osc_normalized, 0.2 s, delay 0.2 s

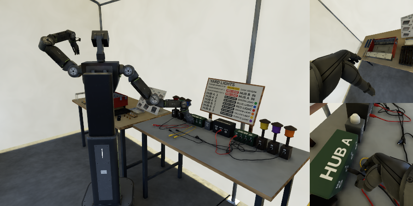R 160 -761 859, 53 -19 -83, -80 -45 -41, 3, tips 14 27 90, 15 50 92, 6 36 62, -8 33 55, -18 33 50. L 480 304 1465, 0 0 -100, -100 0 0, 81, tips 13 10 103, 18 -89 104, 3 -90 105, -11 -90 102, -24 -88 86. Base. Camera -1617 -315 1570, 96 -6 -28, -6 -100 0

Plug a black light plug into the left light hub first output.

[0.000, 0.000, 0.000, 0.000, 0.000, 0.000, 1.00, 0.000, 0.017, 0.000, 0.002, -0.018, 0.001, 0.000, 0.000, 0.000, 0.000, 0.000, 0.000, 0.000, 0.000, 0.000, 0.000, 0.000, 0.000, 0.000, 0.000, 0.000, -1.00, 0.000, 0.000, 0.000, 0.000, 0.000, 0.000, 0.000, 0.000, 0.000, 0.000, 0.000, 0.000, 0.000, 0.000, 0.000, 0.000, 0.000, 0.000]
